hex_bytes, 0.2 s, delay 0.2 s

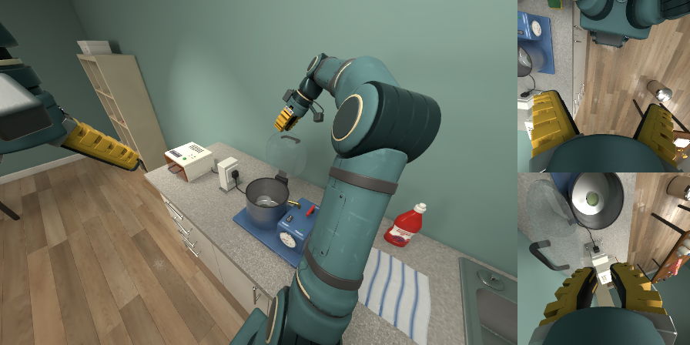R 87 232 586, -47 87 12, -63 -24 -74, 21. L -212 131 142, 0 100 0, -65 0 -76, 87. Camera 676, 0 60 80, 100 0 0

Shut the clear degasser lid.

8026A17667377BB872C65800800800800800800009
